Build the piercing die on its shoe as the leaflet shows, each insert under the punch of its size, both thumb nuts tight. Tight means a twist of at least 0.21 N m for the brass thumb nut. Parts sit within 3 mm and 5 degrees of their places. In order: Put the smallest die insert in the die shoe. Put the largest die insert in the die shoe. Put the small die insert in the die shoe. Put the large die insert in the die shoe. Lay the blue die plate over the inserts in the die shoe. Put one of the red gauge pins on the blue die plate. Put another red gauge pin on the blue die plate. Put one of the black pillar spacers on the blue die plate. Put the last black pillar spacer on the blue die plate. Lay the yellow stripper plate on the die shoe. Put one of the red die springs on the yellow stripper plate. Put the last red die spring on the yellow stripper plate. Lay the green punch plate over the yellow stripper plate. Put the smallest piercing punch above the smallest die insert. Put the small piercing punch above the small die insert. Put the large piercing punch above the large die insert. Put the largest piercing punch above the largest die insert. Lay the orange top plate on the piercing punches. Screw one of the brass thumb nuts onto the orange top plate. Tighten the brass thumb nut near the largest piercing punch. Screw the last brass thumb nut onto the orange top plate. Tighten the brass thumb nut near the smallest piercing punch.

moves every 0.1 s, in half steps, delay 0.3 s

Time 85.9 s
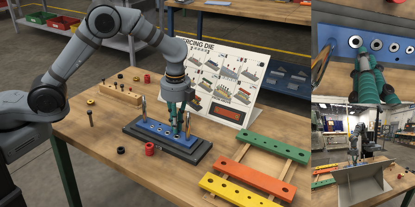C532 R517660459500600500404500472012e467556449

hold
R500500500
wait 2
R501500498500500500514
R501500498500500500507
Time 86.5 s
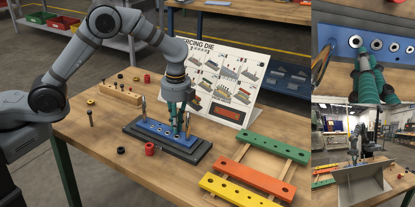C532 R517660459500600500404500472012e467556449

hold
hold
hold
hold
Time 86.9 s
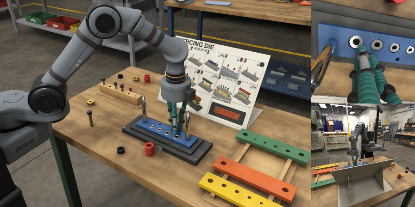C532 R517660458500600500404500472019e467556448

R499488502
R497476503
R493468512
R485466526
R474478552
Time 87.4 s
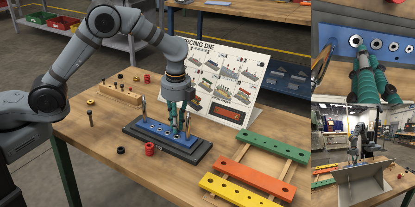C532 R517658459500600500404500472019e467555448

R461494575502500501504
R454502589
R450502594
R450502596
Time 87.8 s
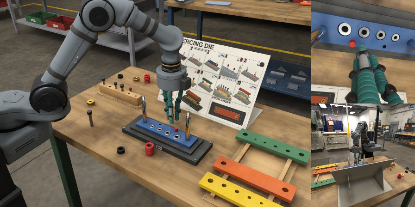C532 R513653467501600500404501472019e462552451

R450500596
R450500594
R450502594499498502500
R450500594
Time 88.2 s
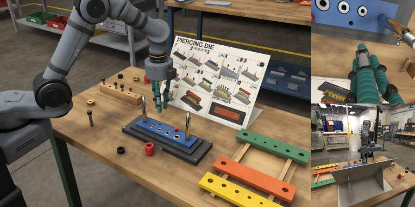C532 R502653487501600500404501472023e457549462

R450500594
R450500594502500501500
R450502594e481510551
R450502594
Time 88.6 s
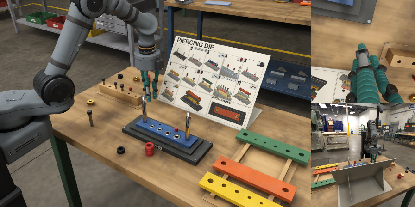C532 R492653507500600499404500471023e452549475

R451502592
R450500594
R450500594
R454502585
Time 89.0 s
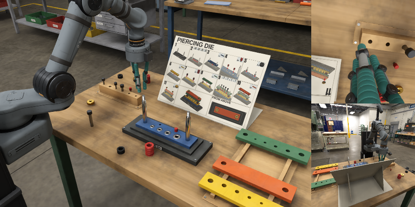C532 R481653528500600500404500471023e447551487

R461502575502498501500
R472500553
R483500532
R492500514
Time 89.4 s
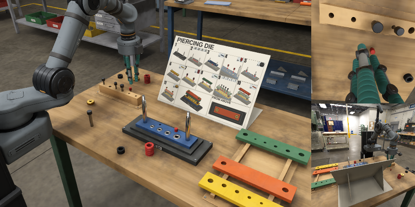C532 R471654547500600499404500471023e442554501

hold
hold
hold
R501508498
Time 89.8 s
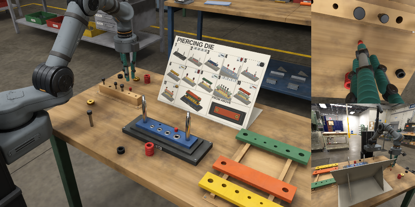C532 R468654553500600500404500470023e440556507

R501520498
R502534496
R502546494
R502546494
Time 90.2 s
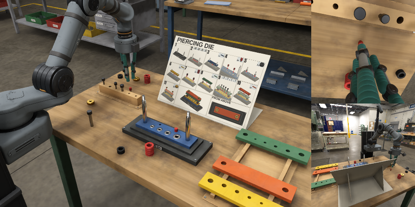C532 R468655553500600500404500470023e440556507

R501538498
R500530500
R500522500
R500512500
